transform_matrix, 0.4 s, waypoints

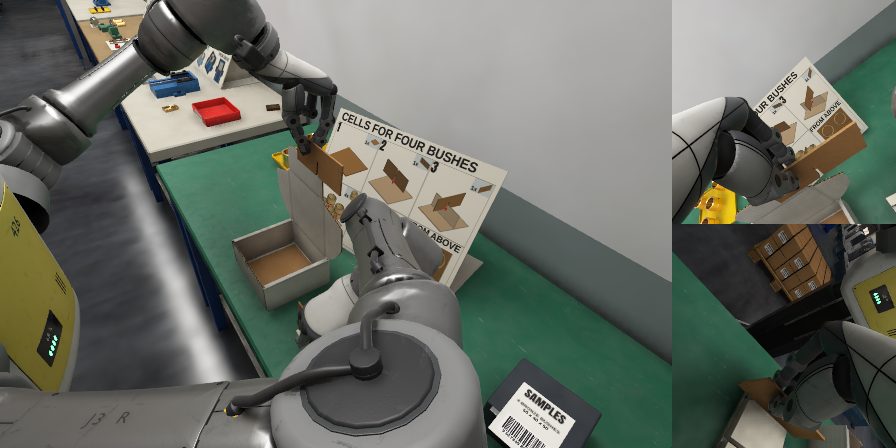R 497 -115 63, -4 34 -94, -99 -12 -1, 0, tips 17 41 134, 26 57 136, 7 57 135, -11 44 71. L 544 43 348, 0 0 -100, -99 -15 0, 0, tips 17 -41 135, 26 -56 136, 7 -55 135, -11 -46 60. Base. Camera 371 -467 624, 30 71 -63, 92 -39 0
right matrix: 0.116 -0.993 -0.036 0.497 -0.932 -0.122 0.341 -0.115 -0.343 -0.006 -0.939 0.063; gripper: 0.000; thumb: 0.017 0.041 0.134; index: 0.026 0.057 0.136; middle: 0.007 0.057 0.135; ring: -0.011 0.044 0.071
left matrix: 0.150 -0.989 -0.001 0.544 -0.989 -0.150 -0.002 0.043 0.002 0.001 -1.000 0.348; gripper: 0.000; thumb: 0.017 -0.041 0.135; index: 0.026 -0.056 0.136; middle: 0.007 -0.055 0.135; ring: -0.011 -0.046 0.060
base: 0.000 0.000 0.000

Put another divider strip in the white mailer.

right matrix: -0.031 -0.999 0.011 0.503 -0.939 0.033 0.342 -0.119 -0.342 0.001 -0.940 0.124; thumb: 0.018 0.054 0.130; index: 0.024 0.050 0.133; middle: 0.007 0.051 0.132; ring: -0.011 0.044 0.065
left thumb: 0.013 -0.053 0.131; index: 0.025 -0.051 0.134; middle: 0.007 -0.050 0.133
